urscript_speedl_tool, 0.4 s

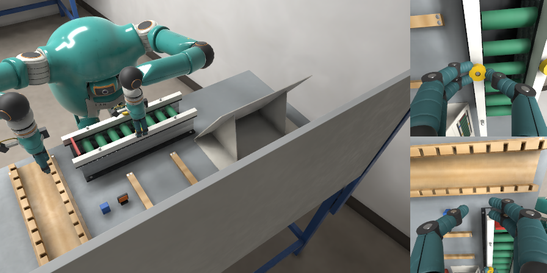R -445 800 576, 0 100 -1, -56 1 83, 31, tips 0 -25 145, 12 24 146, -12 24 146. L -196 858 782, 0 100 1, -45 -1 89, 16, tips 0 18 145, 12 -16 146, -12 -15 145. Base. Camera 984, 4 75 66, 100 -5 0

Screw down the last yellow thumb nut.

speedl(in_tool([0.000, 0.000, 0.000, 0.00, 0.00, 0.00]), a=5) # right
rq_move(191) # right
set_thumb([0.000, 0.000, 0.000]) # right
set_index([0.000, 0.000, 0.000]) # right
set_middle([0.000, 0.000, 0.000]) # right
speedl(in_tool([0.001, -0.001, 0.000, 0.00, 0.00, 2.14]), a=5) # left
rq_move(247) # left
set_thumb([0.000, 0.050, 0.020]) # left
set_index([0.000, -0.036, 0.013]) # left
set_middle([0.000, -0.031, 0.010]) # left
set_base([0.000, 0.000, 0.000])
